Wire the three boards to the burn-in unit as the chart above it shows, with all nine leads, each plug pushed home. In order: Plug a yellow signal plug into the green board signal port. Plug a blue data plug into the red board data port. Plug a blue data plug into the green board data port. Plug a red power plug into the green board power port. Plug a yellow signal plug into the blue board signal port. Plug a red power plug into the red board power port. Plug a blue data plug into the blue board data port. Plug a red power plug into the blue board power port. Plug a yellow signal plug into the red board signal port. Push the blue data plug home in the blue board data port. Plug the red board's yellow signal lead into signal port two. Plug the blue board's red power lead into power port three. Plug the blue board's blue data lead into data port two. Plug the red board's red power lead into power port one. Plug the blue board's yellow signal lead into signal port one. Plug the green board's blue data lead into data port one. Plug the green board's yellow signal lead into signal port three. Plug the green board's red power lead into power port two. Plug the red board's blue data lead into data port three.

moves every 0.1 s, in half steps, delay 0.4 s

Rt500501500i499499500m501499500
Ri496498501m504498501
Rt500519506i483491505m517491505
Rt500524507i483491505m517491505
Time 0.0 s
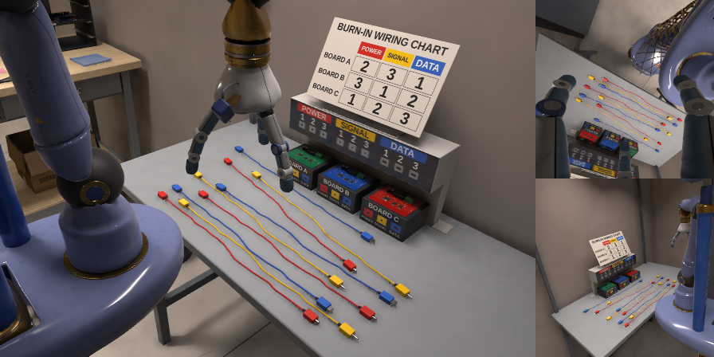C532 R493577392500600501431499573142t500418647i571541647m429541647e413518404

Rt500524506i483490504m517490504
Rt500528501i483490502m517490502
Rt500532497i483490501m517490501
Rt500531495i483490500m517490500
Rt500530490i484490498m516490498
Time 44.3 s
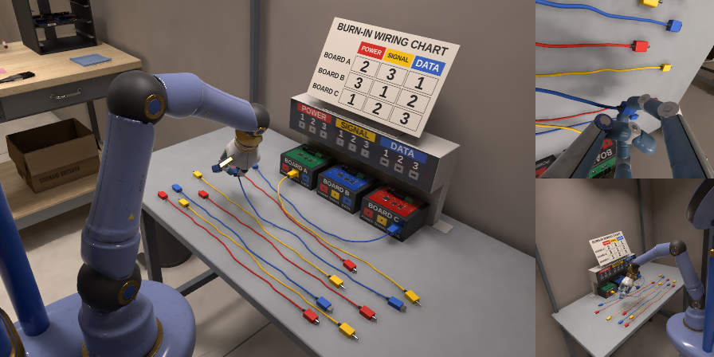C532 R483653508484585550482448584023t500528602i514504644m486504644e446566420

R551504494501538498500
R550504495499538497500
R548506499500538496500
R546510505500538496500
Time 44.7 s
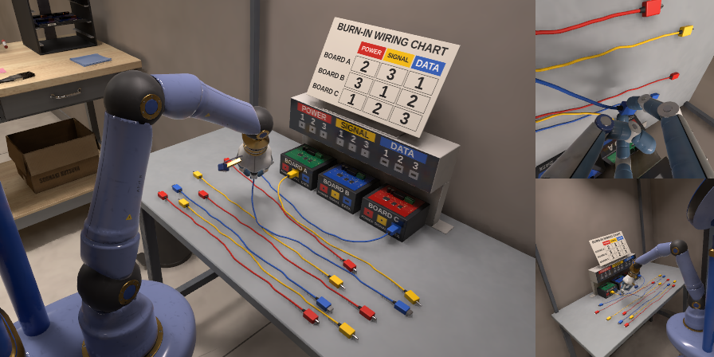C532 R493654507498586552503448586023t500528602i514504644m486504644e446566420

R544514508502538496500
R541520516502538496500e493514541
R537524520499538497500
R529526523499536497500
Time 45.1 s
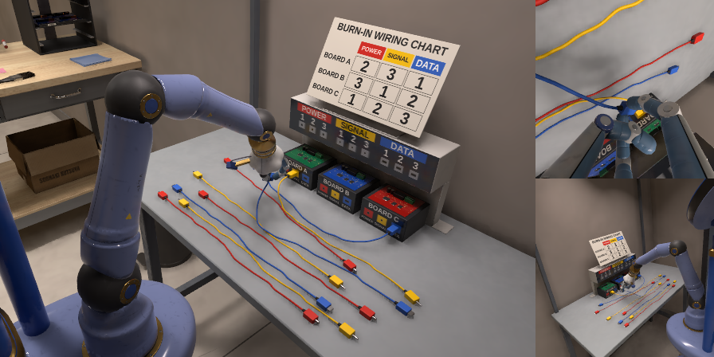C532 R506655506515585550529448580023t500528602i514504644m486504644e446567423

R526526524502532496500
R519522521502526496500
R514518517499518497500
R509512510501512498500
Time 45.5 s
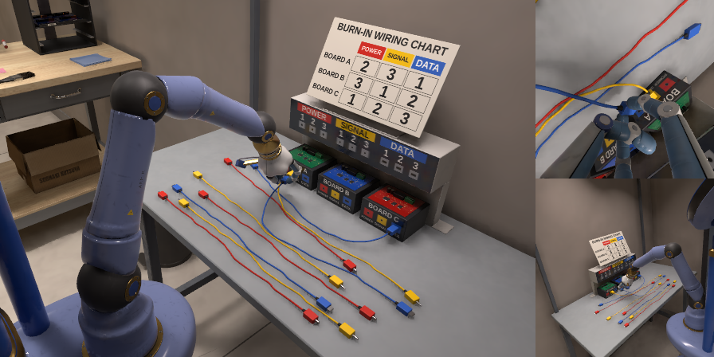C532 R514659509528585544547448571023t500528602i514504644m486504644e445569430

R507508505501508498500
R503502503
R501500503500502500500
hold
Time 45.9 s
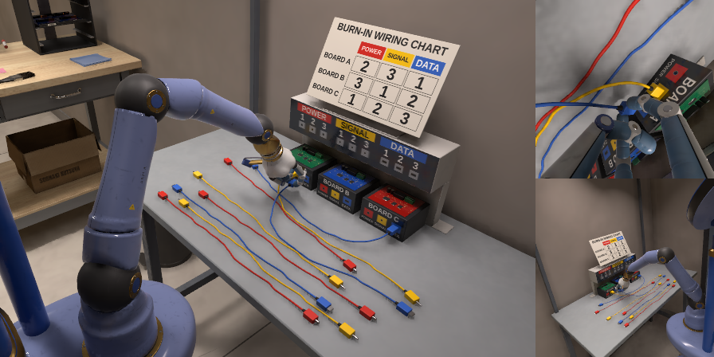C532 R519664513537585538559447561023t500528602i514504644m486504644e443574440

R500500500
hold
hold
hold
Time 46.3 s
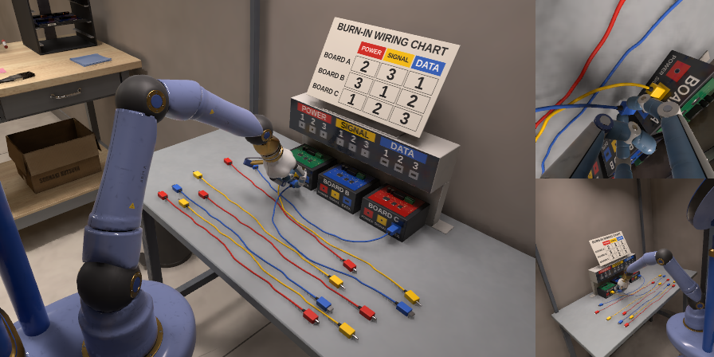C532 R520665514539584537561446558023t500528602i514504644m486504644e442575442

R505498504500502500500
R511498509501504503500
R514498513
R514498513502502501500
R512498512502502501500
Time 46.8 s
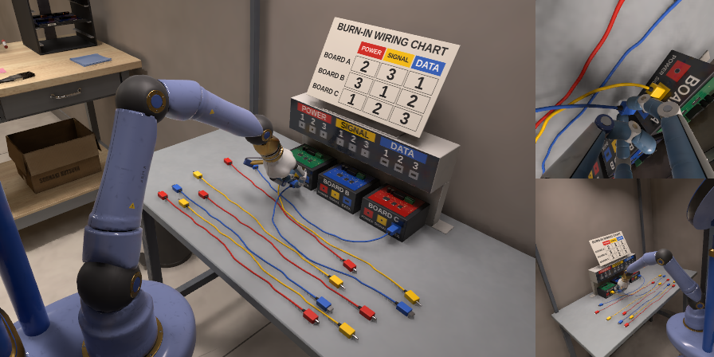C532 R520665514539584537561446558023t500528602i514504644m486504644e442575442

R510498511
R511500509
R511500509
R509502508
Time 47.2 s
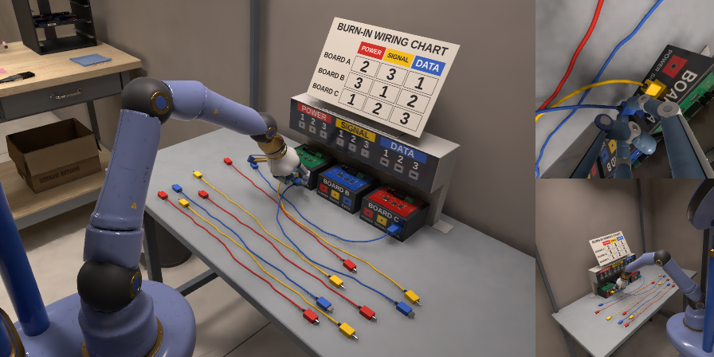C532 R523665517539585536563447557023t500528602i514504644m486504644e444577444

R508502508
R506500507
R505500504
hold
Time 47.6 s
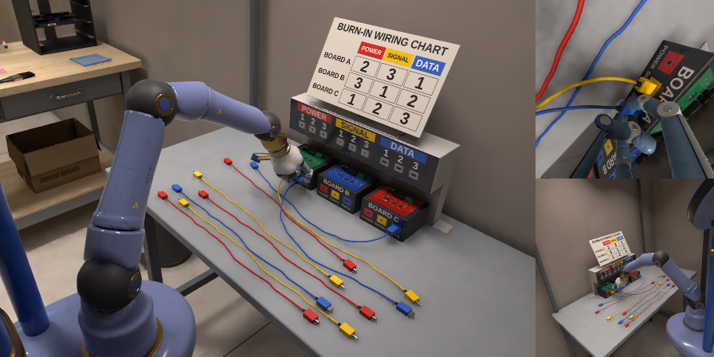C532 R525664519539585536564447556022t500528602i514503643m486503644e446578446

hold
R505502504
R507502505
R509502508
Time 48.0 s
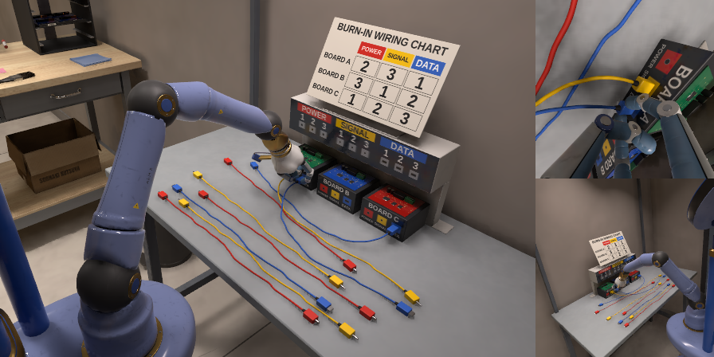C532 R525664519539585537564447556022t500528602i514501643m486501643e446579446

R514502513
R517502516
R518504514
R514502513
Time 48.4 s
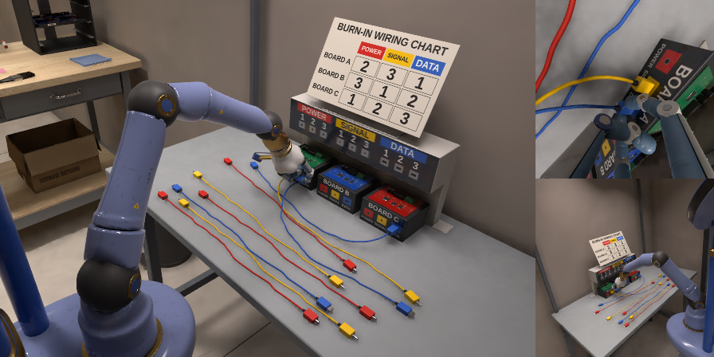C532 R525664519539585537564447556022t500528602i514500642m486500642e446579446

hold
R509502508
hold
hold
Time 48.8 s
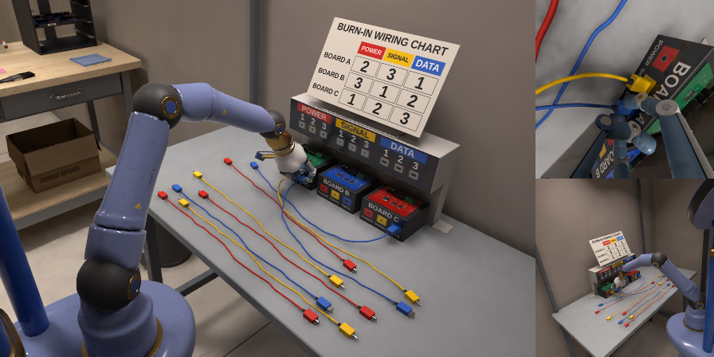C532 R527664521538585536564447556022t500528602i514497641m486497641e448581448

R502502501
R495502496
R492502492
R492500492
hold
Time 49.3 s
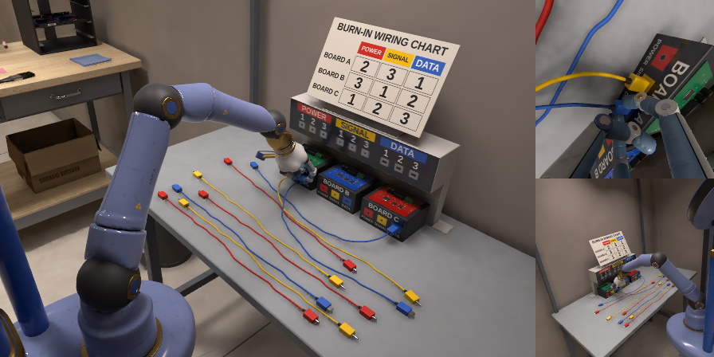C532 R528664521538585536564447556022t500528602i514497641m486497641e448581448

R497500497
hold
hold
Rt500500499i504503499m498503498
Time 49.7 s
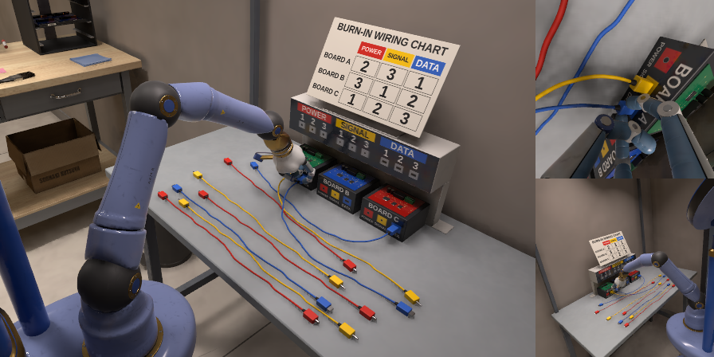C532 R526665520539585537563447556022t500528602i514503643m486503644e447580447

Ri507504499m493504499
R500498500
Rt500500501i507504499m493503498
Rt500500502i503504502m495504502
Ri500503503m499503503
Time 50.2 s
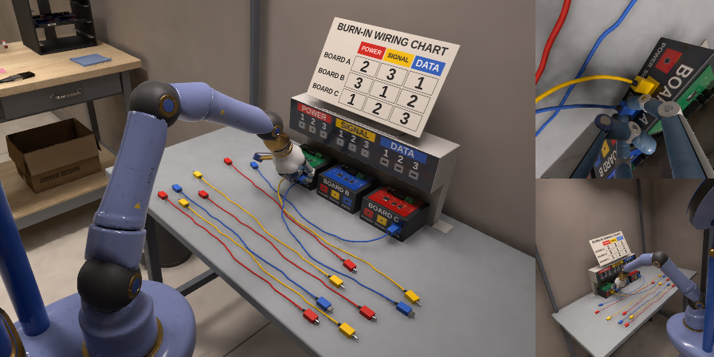C532 R526665520539585537564447556025t500528601i516505643m485505643e446579447

Ri497501503m503502503
Ri497501502m503501502
hold
hold
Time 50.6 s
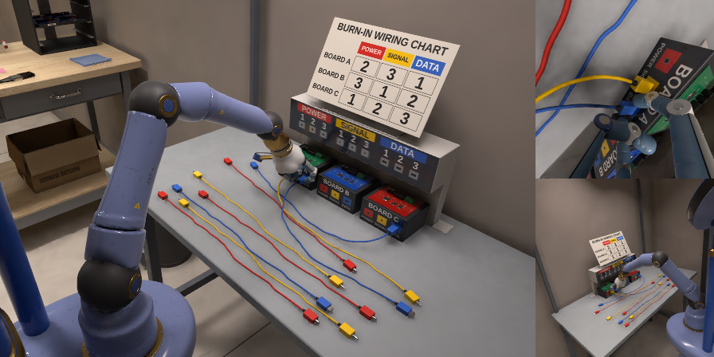C532 R526665520539585537563447556036t500529602i523510643m477510643e446579447

R495494496
R491484490500498500500
R480470481500494500500
R470460469500488500500
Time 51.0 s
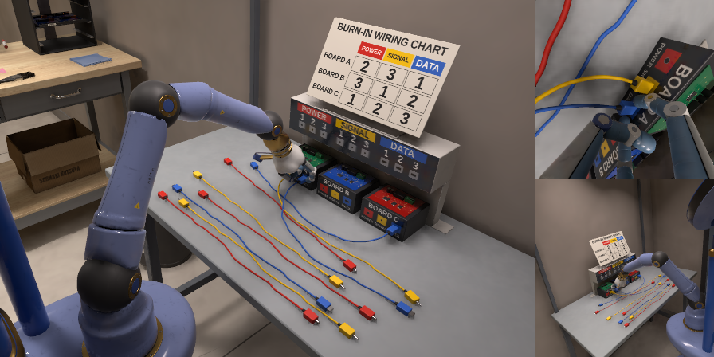C532 R526665520539585537563447556034t500528603i520511646m480511646e446579447

R462458462500478500500
R463464460500468500500
R462470471497464501500
R461474483497464501500
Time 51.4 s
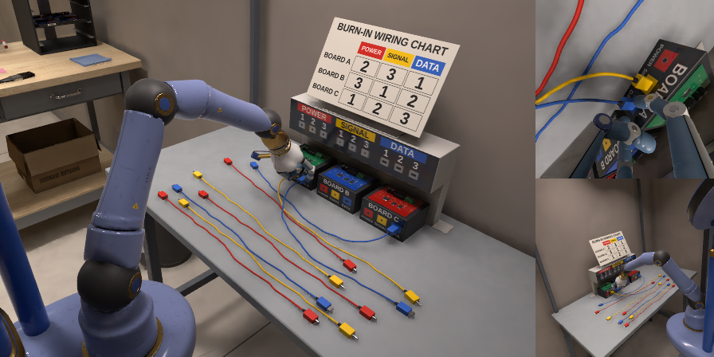C532 R524661518538584537562447557034t500529603i520512646m480511646e445577443

R462482501499464502500
R462488516500462500500
R462494534500462500500
R460498542499464502500
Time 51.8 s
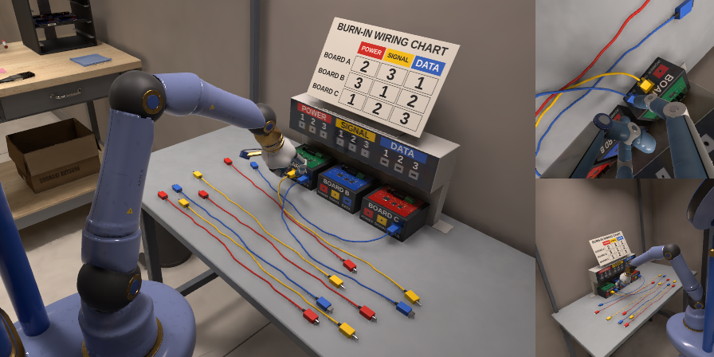C532 R515654510530584545549446569034t500528603i520512646m480511646e444569429

R462498547499464502500
R462498549500464500500e510512526
R462498549500464500500
R462500549500464500500
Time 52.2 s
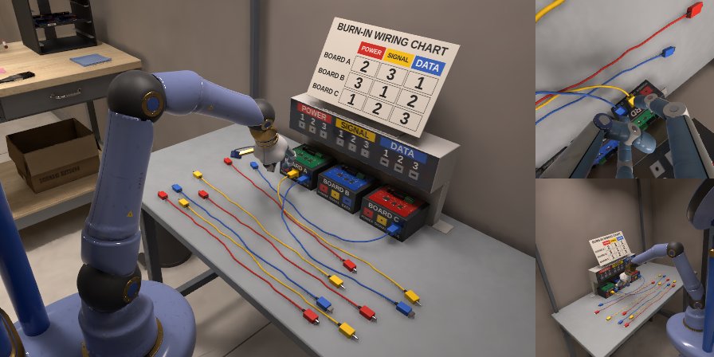C532 R507651514517584551528446580034t500529603i520512646m480511646e445568426

R462500549500464500500
R462500549502462501500
R462502549502462501500
R462504547500464500500
